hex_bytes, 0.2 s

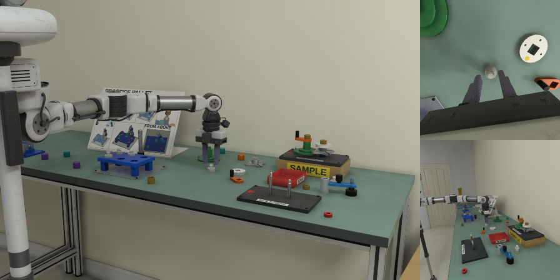R 6 458 1716, 0 100 0, 88 0 -48, 36. Base. Camera 500, 0 21 98, 100 -1 0

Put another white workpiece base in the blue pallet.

7FE806863800800800ACF800800800
